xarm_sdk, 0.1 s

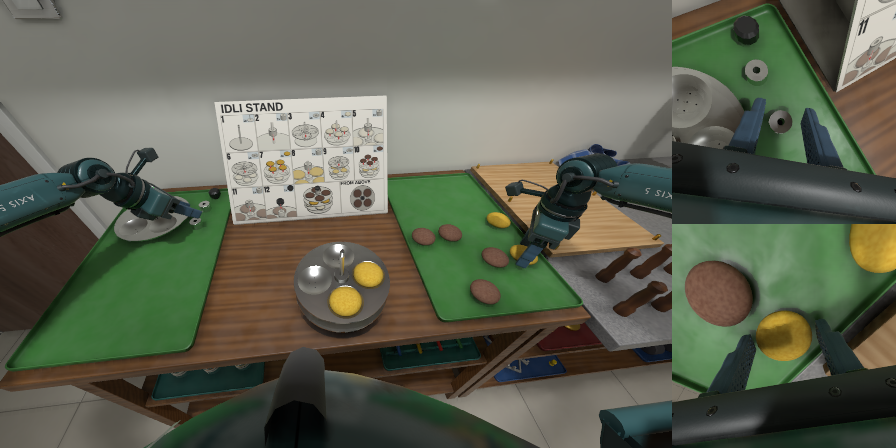R 449 -481 24, 0 0 -100, 77 -64 0, 64. L 638 303 60, 47 -39 -79, -65 -76 0, 39. Base. Camera 111 -9 479, 72 -8 -69, -11 -99 0
right.set_servo_cartesian([449.0, -481.0, 23.6, 179.9, 0.0, 50.1])
right.set_gripper_position(491)
left.set_servo_cartesian([638.2, 303.3, 60.0, -179.7, -38.0, -40.4])
left.set_gripper_position(299)
base.move(0.0, 0.0, 0.0)

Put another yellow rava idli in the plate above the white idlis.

right.set_servo_cartesian([449.1, -481.0, 23.8, 179.9, -0.1, 50.0])
right.set_gripper_position(406)
left.set_servo_cartesian([638.2, 303.1, 60.0, -179.7, -37.9, -40.4])
base.move(-0.2, -0.2, 0.0)
